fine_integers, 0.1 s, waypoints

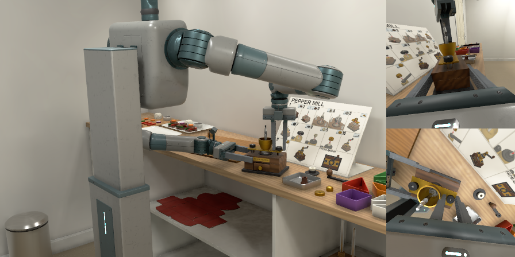R 533 -177 109, 0 0 -100, 58 -81 0, 30. L 492 -79 59, 39 -92 -9, -92 -39 0, 100. Base. Camera -842 -1400 607, 59 78 -22, 79 -61 -3
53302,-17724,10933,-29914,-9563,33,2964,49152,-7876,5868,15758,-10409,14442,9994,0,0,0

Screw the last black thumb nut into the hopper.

53342,-17681,10968,-21040,-23311,36,2900,49293,-7890,5842,15851,-10339,14596,8994,31,-2,-5
